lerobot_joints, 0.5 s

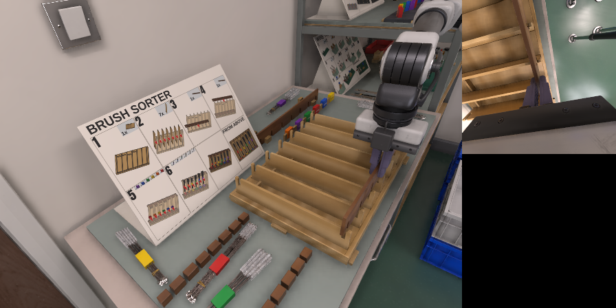R joints 41 105 -84 134 -75 84 3, 538 159 922, 0 -1 -100, -100 0 0, 5. Torso joints 598. Base. Camera 455 673 1308, 58 -57 -58, -75 -65 -10
{"j1.pos": 40.7, "j2.pos": 105.5, "j3.pos": -84.2, "j4.pos": 134.0, "j5.pos": -74.6, "j6.pos": 83.9, "j7.pos": 3.3, "grip.pos": 5, "t1.pos": 598.0, "forward.pos": 0.0, "left.pos": 0.0, "turn_left.pos": 0.0}

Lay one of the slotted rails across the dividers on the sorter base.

{"j1.pos": 40.0, "j2.pos": 103.8, "j3.pos": -86.9, "j4.pos": 134.3, "j5.pos": -77.7, "j6.pos": 83.2, "j7.pos": 4.0, "grip.pos": 0, "t1.pos": 599.3, "forward.pos": 0.0, "left.pos": 0.0, "turn_left.pos": 0.0}
